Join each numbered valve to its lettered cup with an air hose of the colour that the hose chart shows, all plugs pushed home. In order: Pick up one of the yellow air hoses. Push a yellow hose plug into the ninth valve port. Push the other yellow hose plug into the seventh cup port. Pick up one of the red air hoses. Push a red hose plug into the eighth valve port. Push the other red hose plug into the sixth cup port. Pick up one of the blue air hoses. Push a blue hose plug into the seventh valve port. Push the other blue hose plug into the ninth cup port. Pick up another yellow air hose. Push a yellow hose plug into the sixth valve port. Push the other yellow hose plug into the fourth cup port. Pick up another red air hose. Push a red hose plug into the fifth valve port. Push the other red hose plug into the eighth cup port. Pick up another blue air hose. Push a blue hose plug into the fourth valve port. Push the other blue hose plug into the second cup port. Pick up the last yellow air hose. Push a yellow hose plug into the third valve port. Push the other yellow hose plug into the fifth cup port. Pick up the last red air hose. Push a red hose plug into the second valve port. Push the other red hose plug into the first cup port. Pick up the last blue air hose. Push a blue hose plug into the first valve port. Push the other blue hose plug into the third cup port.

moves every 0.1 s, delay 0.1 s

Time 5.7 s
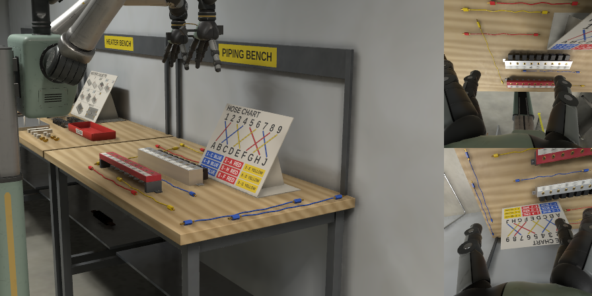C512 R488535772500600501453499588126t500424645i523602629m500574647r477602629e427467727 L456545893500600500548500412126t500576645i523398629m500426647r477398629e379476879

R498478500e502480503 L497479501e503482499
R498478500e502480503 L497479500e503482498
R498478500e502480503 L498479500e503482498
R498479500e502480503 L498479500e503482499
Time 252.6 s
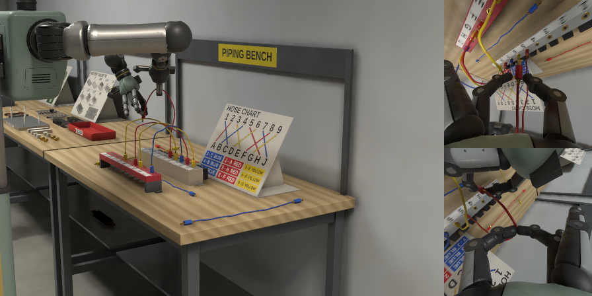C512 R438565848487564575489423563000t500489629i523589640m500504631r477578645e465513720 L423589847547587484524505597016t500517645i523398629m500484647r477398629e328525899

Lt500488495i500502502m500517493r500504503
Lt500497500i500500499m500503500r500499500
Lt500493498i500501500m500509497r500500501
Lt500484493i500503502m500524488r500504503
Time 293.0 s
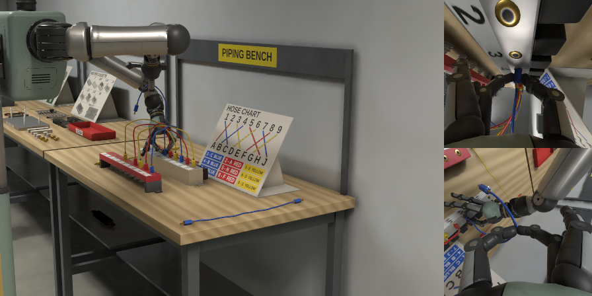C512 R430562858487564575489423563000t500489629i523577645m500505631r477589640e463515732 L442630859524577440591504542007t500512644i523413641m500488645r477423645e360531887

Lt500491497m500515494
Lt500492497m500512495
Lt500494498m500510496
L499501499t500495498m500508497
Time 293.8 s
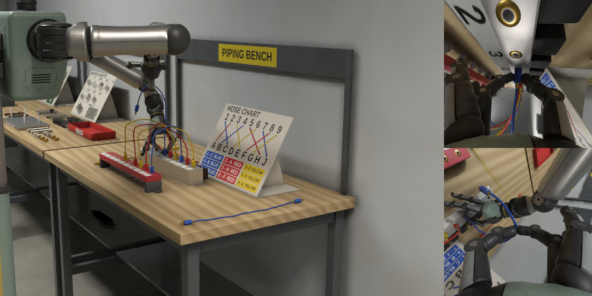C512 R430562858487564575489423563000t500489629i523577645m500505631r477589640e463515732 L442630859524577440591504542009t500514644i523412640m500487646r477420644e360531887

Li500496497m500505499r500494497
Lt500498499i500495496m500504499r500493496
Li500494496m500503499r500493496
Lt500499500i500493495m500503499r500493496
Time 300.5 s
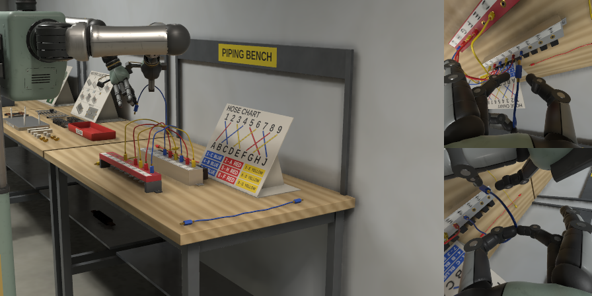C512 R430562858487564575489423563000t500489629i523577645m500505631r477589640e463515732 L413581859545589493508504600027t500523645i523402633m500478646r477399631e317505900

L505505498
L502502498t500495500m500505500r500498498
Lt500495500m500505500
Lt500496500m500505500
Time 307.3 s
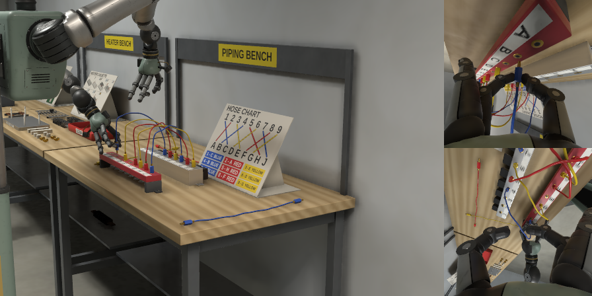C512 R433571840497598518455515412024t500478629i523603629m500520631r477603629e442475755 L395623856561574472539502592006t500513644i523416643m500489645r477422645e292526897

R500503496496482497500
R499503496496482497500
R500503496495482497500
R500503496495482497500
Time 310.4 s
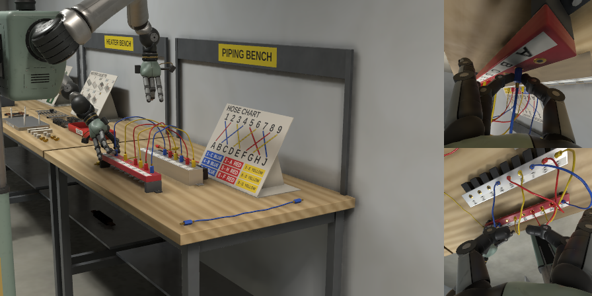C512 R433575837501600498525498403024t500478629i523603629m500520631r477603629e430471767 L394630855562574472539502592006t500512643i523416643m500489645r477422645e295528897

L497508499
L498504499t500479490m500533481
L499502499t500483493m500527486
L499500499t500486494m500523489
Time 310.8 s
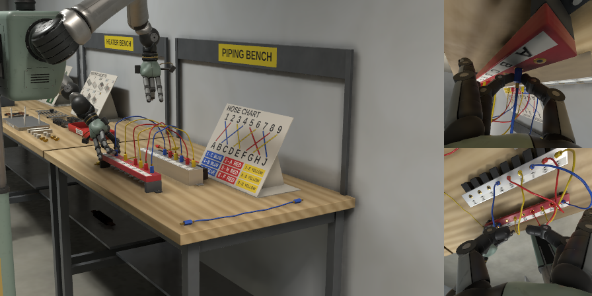C512 R433575837501600498525498403024t500478629i523603629m500520631r477603629e430471767 L394630855561574472539502592006t500512643i523416643m500489645r477422645e295528897

Lt500488495m500520491
Lt500491496m500516493
Lt500493498m500513495
Lt500494498m500511496
Lt500495498i500496497m500508497
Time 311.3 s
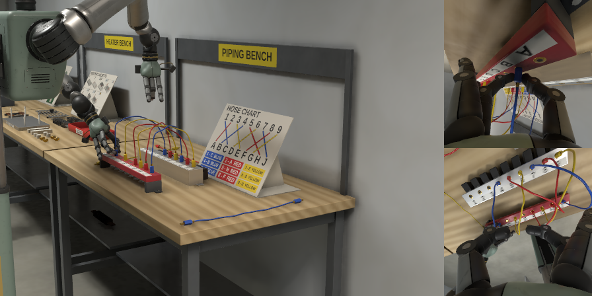C512 R433575837501600498525498403024t500478629i523603629m500520631r477603629e430471767 L393629855561574472539502592008t500514644i523417643m500488646r477422645e294528897

Lt500498499i500499499m500503499
Lt500500499i500499500m500500499
Lt500501500m500500499
Lm500500499
Lt500501500m500499500
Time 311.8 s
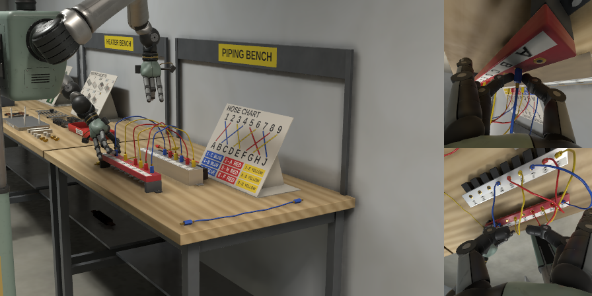C512 R433575837501600498525498403024t500478629i523603629m500520631r477603629e430471767 L393630855561575472539503592011t500515644i523417644m500487646r477422645e295528897

Lt500504500i500496498m500496500r500495498
Lt500509501i500491495m500492501r500489494
Li500491494r500486492
Lt500505501i500488491r500487492
Lt500502500i500489491r500487491
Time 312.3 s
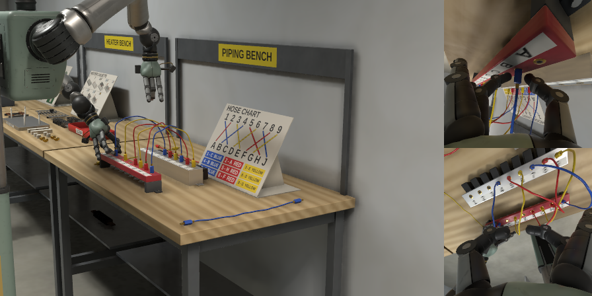C512 R433575837501600498525498403024t500478629i523603629m500520631r477603629e430471767 L393630855561575472539503592025t500522645i523408638m500479646r477410639e295528897

Li500492493r500490492
Li500496497
Li500496496r500497497
Li500496496r500496496
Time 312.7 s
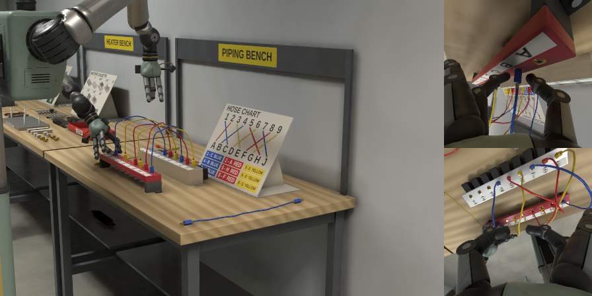C512 R433575837501600498525498403024t500478629i523603629m500520631r477603629e430471767 L393630855561575472539503592027t500523645i523402633m500478646r477401632e295528897

L497496500r500496496
L494491501r500497498
L491482503500502499500
L489473505499503499500r500497497
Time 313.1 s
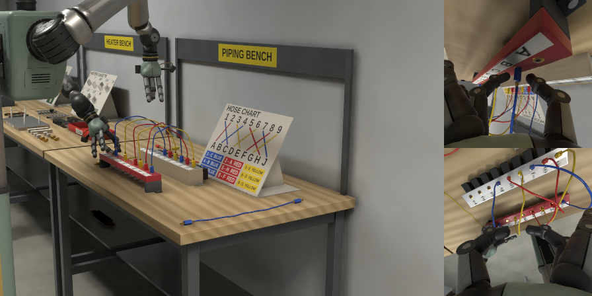C512 R433575837500600498525498403024t500478629i523603629m500520631r477603629e430471767 L392628856561575472539502592027t500523645i523398629m500478647r477400632e293527897

L492463506499506498500
L496456504499509497500
L502450503498512496500
L507447502497514495500
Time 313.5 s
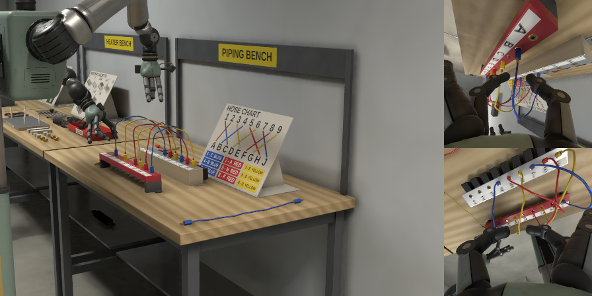C512 R433575837501600498525498403024t500478629i523603629m500520631r477603629e430471767 L389613858560572466547502588028t500523645i523398629m500478647r477398629e281522894

L509444502497515495500
L509445502497515495500
L508451501497513495500
L506458501498511496500
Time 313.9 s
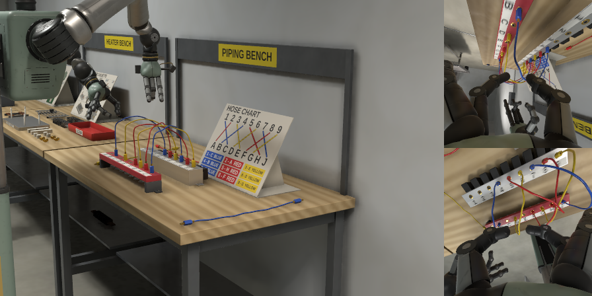C512 R433575837500600498525498403024t500478629i523603629m500520631r477603629e430471767 L392590860557566451565501576028t500523645i523398629m500478647r477397629e278518892

L504469500499509497500
L503481499499506498500
L502491498
hold
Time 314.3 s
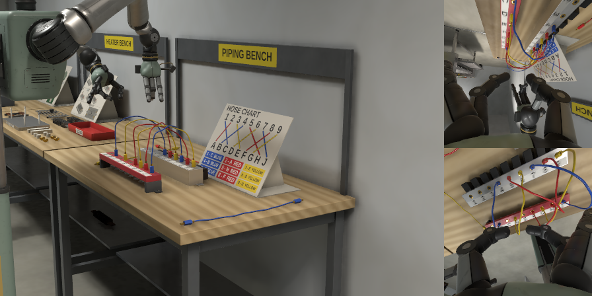C512 R433575837501600498525498403024t500478629i523603629m500520631r477603629e430471767 L395575860553562442574500567028t500523645i523398629m500478647r477397629e281517894

hold
hold
B502503505
B507511517
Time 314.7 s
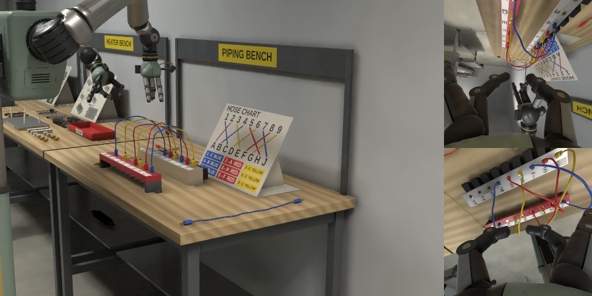C512 R433575837501600498526498403024t500478629i523603629m500520631r477603629e430471767 L395575860553562442574500567028t500523645i523398629m500478647r477397629e281517894

B513522534
B518533550
B522539559
B523541563
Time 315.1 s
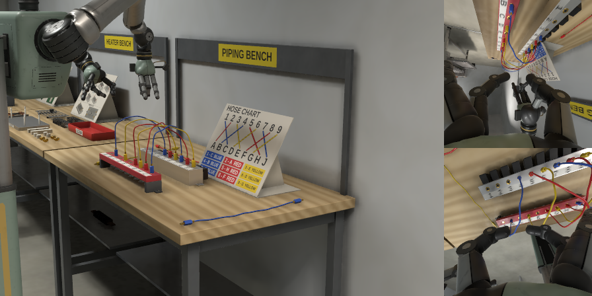C512 R420575865500600498539498408024t500478629i523603629m500520631r477603629e426471796 L379575883560562450564500577028t500523645i523398629m500478647r477397629e261517900

B521538559
B518532550
B512522534
B505510516
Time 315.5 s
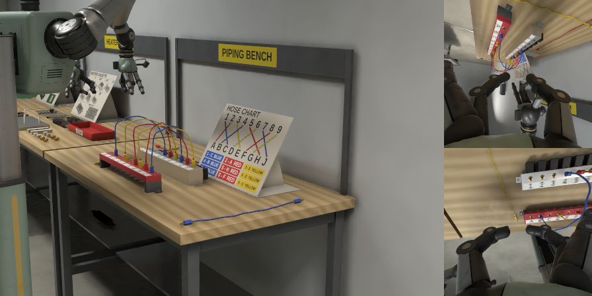C512 R401575893501600498551497414024t500478629i523603629m500520631r477603629e419471821 L358576905567561458553500585028t500523645i523398629m500478647r477397629e242517903

L504497494
hold
hold
hold
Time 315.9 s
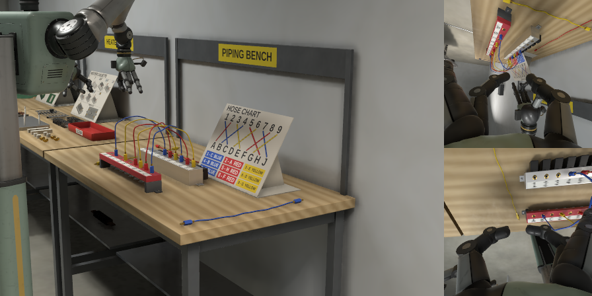C512 R400575893501600499553498415024t500478629i523603629m500520631r477603629e418471826 L357575904567562460551499586028t500523645i523398629m500478647r477397629e238517904

hold
hold
hold
hold
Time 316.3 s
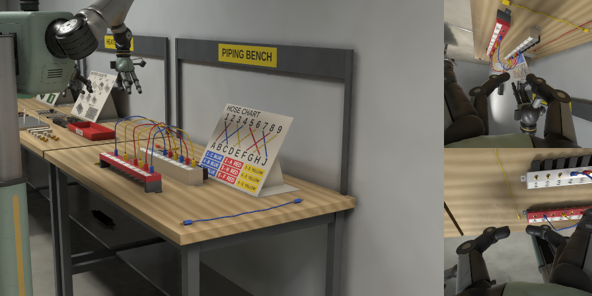C512 R399575895501600498553498415024t500478629i523603629m500520631r477603629e417471826 L356576906568562460551500586028t500523645i523398629m500478647r477397629e237517904

hold
R500505498
R498512500
R496523502500501500500
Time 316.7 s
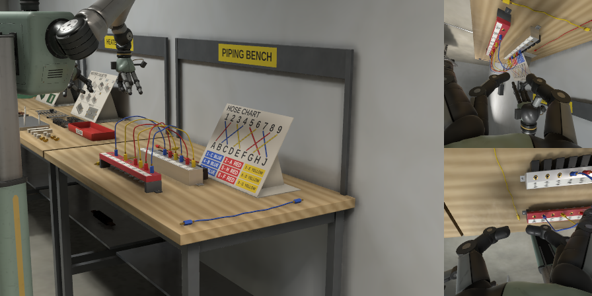C512 R400577894501600498553498415024t500478629i523603629m500520631r477603629e417471826 L356575905568562460551500586028t500523645i523398629m500478647r477397629e238517904

R496533503500502500500
R496541502500502500500e503535517
R495547502500502500500e505544518
R494549503501502500500e504548517
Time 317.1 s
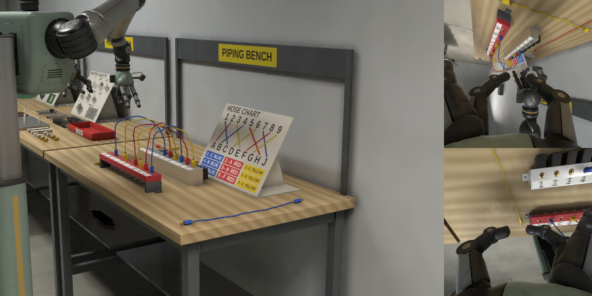C512 R397595896501600497550497414024t500478629i523603629m500520631r477603629e419486834 L356575905568562460551500586028t500523645i523398629m500478647r477397629e238517904

R494549503501502499500e503550514
R494548503501502499500e497549513
R494548502500502500500e493548511
R495543502500502500500e493546508
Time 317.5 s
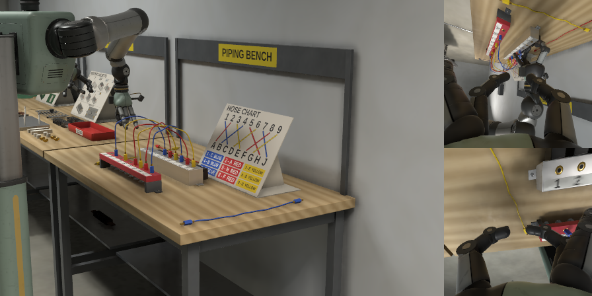C512 R395614898501600498548497412024t500478629i523603629m500520631r477603629e419502838 L356575905568562460551500586028t500523645i523398629m500478647r477397629e238517904

R496537502e493544506
R497526501501501499500e493532503
R499515499e495519502
R499506498
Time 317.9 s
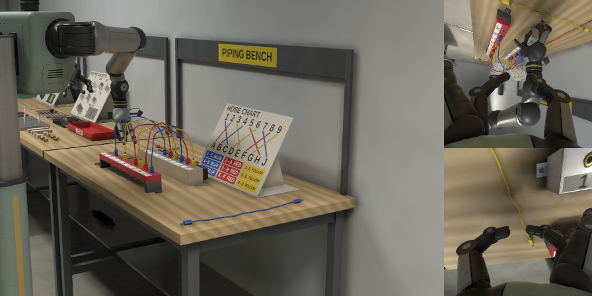C512 R393629900501600497546497411024t500478629i523603629m500520631r477603629e417520840 L356575905568562460551500586028t500523645i523398629m500478647r477397629e237517904

R500501498
hold
hold
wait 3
R501504498t500501500m500499500
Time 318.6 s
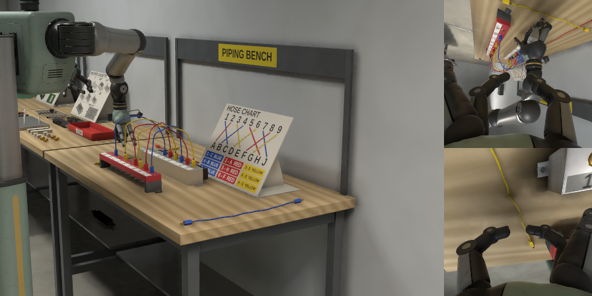C512 R393630900502600498546497411024t500478629i523603629m500520631r477603629e417522840 L356575905568562460551500586028t500523645i523398629m500478647r477397629e238517904

R501511498t500503499i500498502m500495498r500497502
R502520497500500501500t500501500i500499500m500498500r500499500
R503527497t500501499m500498499e494526499
R503530497t500501500i500501499m500501500r500502499e491530500
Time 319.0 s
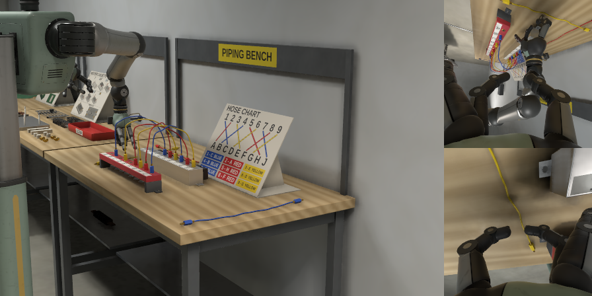C512 R394635899501600498546497411020t500480629i523602630m500517630r477601630e416525840 L356575905568562460551500586028t500523645i523398629m500478647r477397629e238517904

R502529497i500502498m500501500r500500501
R501521498r500501500
R501513498t500501500i500503497m500499500
R500507498t500505500m500496500
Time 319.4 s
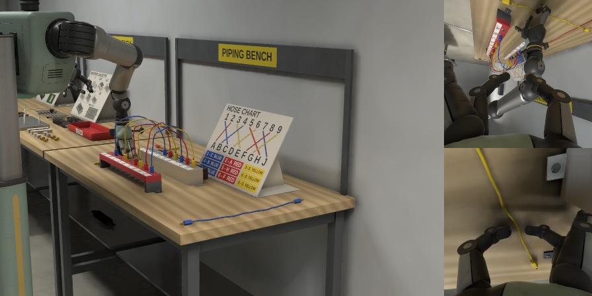C512 R395647899501600498546498411020t500480629i523599632m500518630r477603629e413535840 L356575905568562460551500586028t500523645i523398629m500478647r477397629e238517904

R500504498
Rm500496501
R501503497m500496501
Rt500502501m500496501
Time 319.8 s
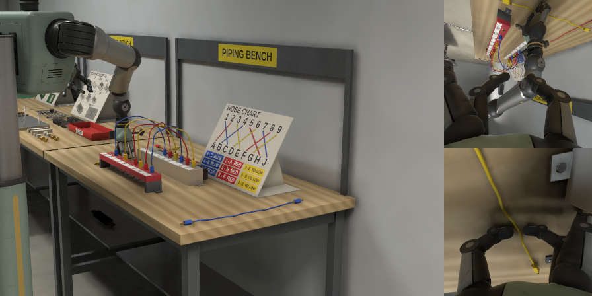C512 R395649899501600498546498411012t500484628i523599632m500514630r477602630e412537840 L356575905568562460551500586028t500523645i523398629m500478647r477397629e238517904

Rt500502501m500496501
Rt500503501m500496501
Rt500503501m500496501
Rt500503501m500496501
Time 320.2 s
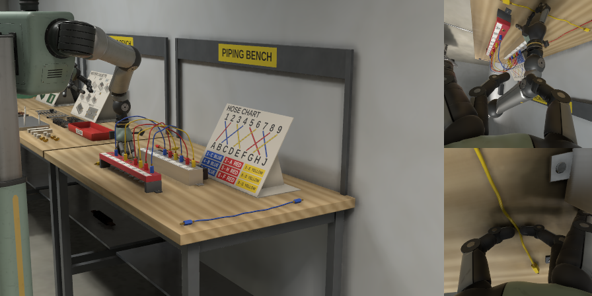C512 R395649899501600498546498411006t500486628i523599632m500510630r477602630e412537840 L356575905568562460551500586028t500523645i523398629m500478647r477397629e238517904

Rt500503501m500496501
Rt500503501m500496501
R500502497t500503501m500496501
R500501497t500504501m500495501
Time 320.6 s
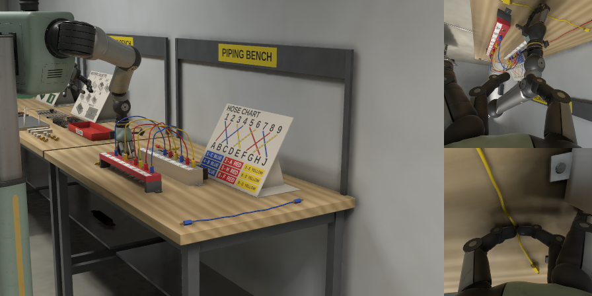C512 R395649899501600498546498411000t500489628i523599632m500506630r477602630e412537840 L356575905568562460551500586028t500523645i523398629m500478647r477397629e238517904

R500497497m500495500
R500488497t500502499m500497498r500500499
R500478498t500505497i500501499m500492495r500498502
R498467496t500506496i500497503m500491494r500494505
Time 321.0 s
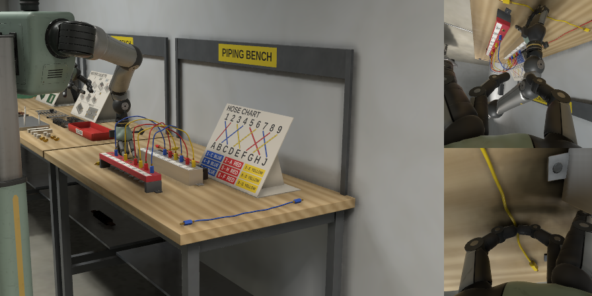C512 R395647899501600498546498411000t500490630i523599632m500505632r477602630e413535840 L356575905568562460551500586028t500523645i523398629m500478647r477397629e238517904

R494461493i500494505r500493506
R487463487i500494504r500493506
R479469480501500500500i500494504r500494505
R471476473i500496503
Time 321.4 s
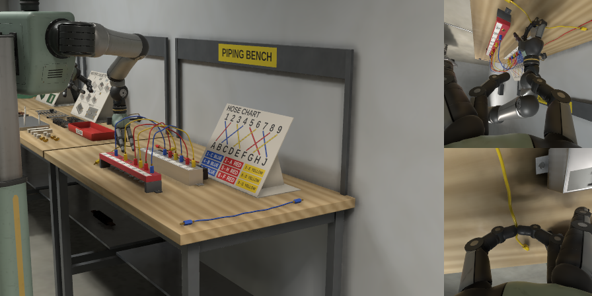C512 R392632896501600498546498411000t500490630i523593637m500505632r477594636e420525839 L356575905568562460551500586028t500523645i523398629m500478647r477397629e237517904

R465482469501500501500i500494504r500497502
R462486467501500502500i500495503r500498501
R462486465501501501500i500498501r500498501
R462486465501500501500i500499501r500497501
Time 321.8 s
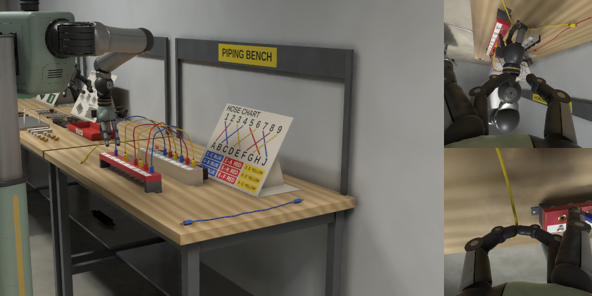C512 R378624884500600501546500411000t500490630i523587641m500505632r477589640e425520836 L356575905568562460551500586028t500523645i523398629m500478647r477397629e237517904

R463486467501500501500i500498501r500496502
R471485475502500501500i500498501r500495503
R481484484502500501500i500501499r500494503
R497483498502500502500i500499500r500496502e500479500 Le501500501
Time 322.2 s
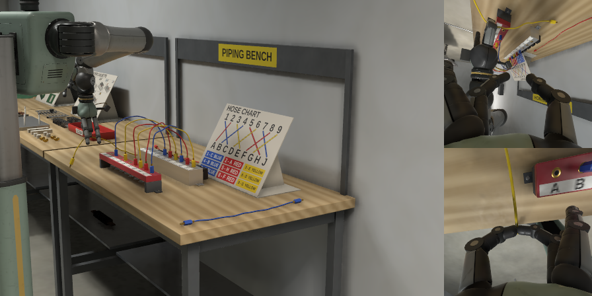C512 R363618871499600503546503411000t500490630i523584643m500505632r477585642e423519837 L356575905568562460551500586028t500523645i523398629m500478647r477397629e238517904

R512482512502500502500i500498501e507473496
R525480524502500502500i500497502r500498501e513478492
R531478529502500502500i500497502
R532475530503500502500i500498501r500498501
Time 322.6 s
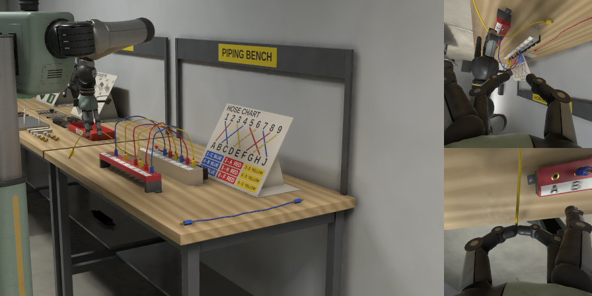C512 R366610875497600506546507411000t500490630i523583643m500505632r477581644e426510835 L356575905568562460551500586028t500523645i523398629m500478647r477397629e238517904

R531473529504500502500i500500499
R529470528505501502500i500501499 L499499498
R528468528506502502500i500499500r500499500
R529470529505503502500i500496502
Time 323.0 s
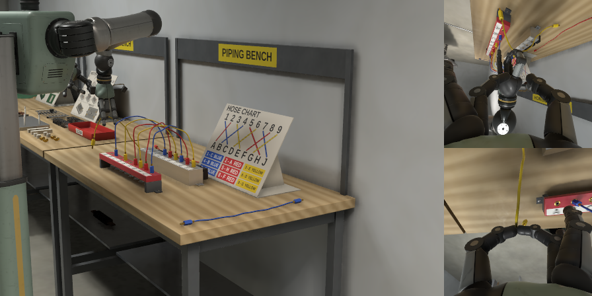C512 R379598889494599512545513412000t500490630i523582643m500505632r477579645e433503830 L356575905568562460551500586028t500523645i523398629m500478647r477397629e238517904

R530473531505505502500r500499500
R531476532505506502500
R532478533505507502500
R532480534505508502500
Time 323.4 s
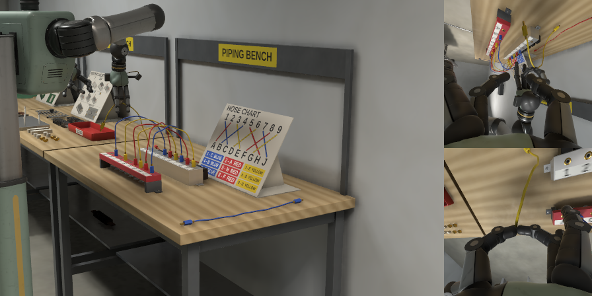C512 R392586903492598520538521410000t500490630i523578645m500505632r477577645e436498827 L356575905568562460551500586028t500523645i523398629m500478647r477397629e237517904

R531481534506508501500
R528483530506508501500
R524486525506508501500
R517490517505506501500
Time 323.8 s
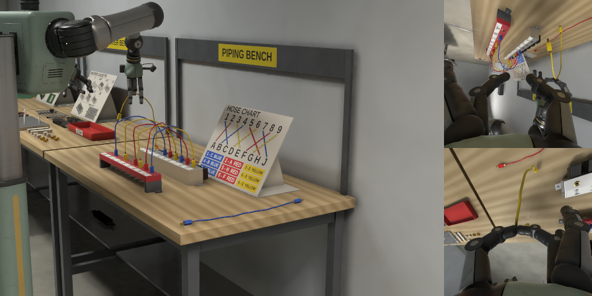C512 R406578919492596528527529408000t500490630i523578645m500505632r477577645e434497828 L356575905568562460551500586028t500523645i523398629m500478647r477397629e237517904

R510493510504504501500
R505496504
R502498500501501500500
R500499498
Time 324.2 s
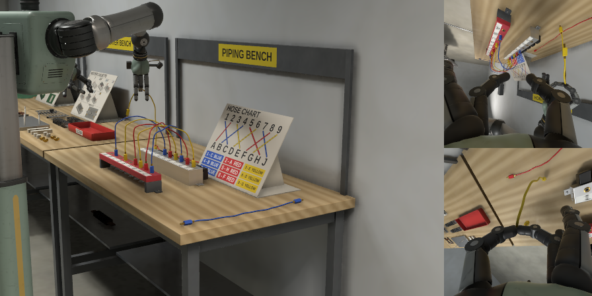C512 R411575925492594533520534408000t500490630i523578645m500505632r477577645e434497828 L356575905568562460551500586028t500523645i523398629m500478647r477397629e237517904

hold
hold
hold
hold
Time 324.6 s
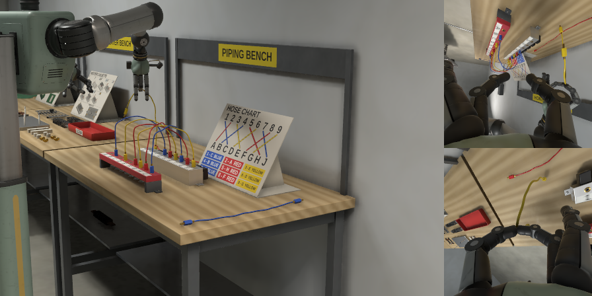C512 R411575925493594534520535408000t500490630i523578645m500505632r477577645e434497828 L356575905568562460551500586028t500523645i523398629m500478647r477397629e237517904

hold
hold
hold
hold
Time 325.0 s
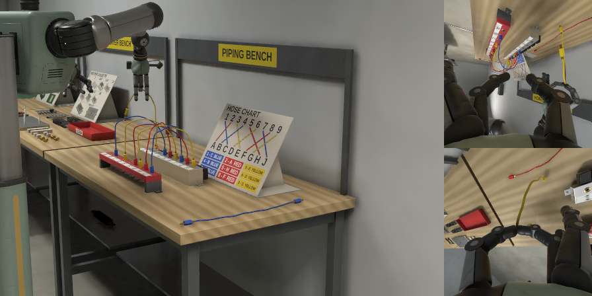C512 R411575925493594534520535408000t500490630i523578645m500505632r477577645e434497828 L356575905568562460551500586028t500523645i523398629m500478647r477397629e237517904

hold
hold
hold
hold
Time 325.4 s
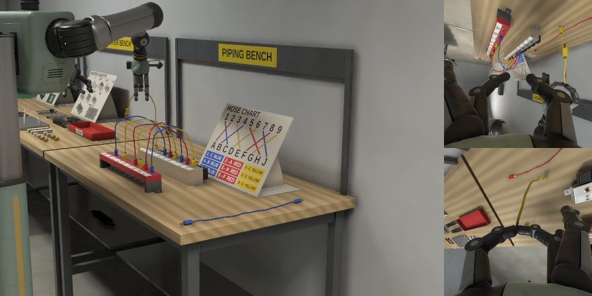C512 R411575925493594534520535408000t500490630i523578645m500505632r477577645e434497828 L356575905568562460551500586028t500523645i523398629m500478647r477397629e237517904

hold
hold
hold
hold
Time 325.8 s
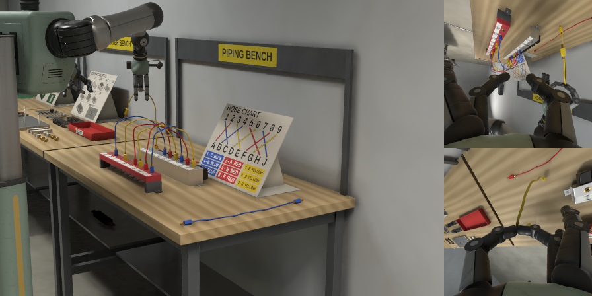C512 R411575925493594534520535408000t500490630i523578645m500505632r477577645e434497828 L356575905568562460551500586028t500523645i523398629m500478647r477397629e237517904

hold
hold
hold
hold
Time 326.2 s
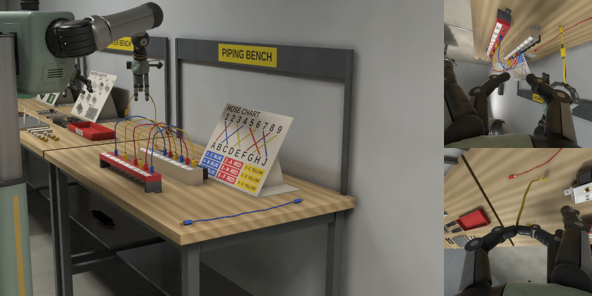C512 R411575925493594534520535408000t500490630i523578645m500505632r477577645e434497828 L356575905568562460551500586028t500523645i523398629m500478647r477397629e237517904

hold
hold
hold
R502499496
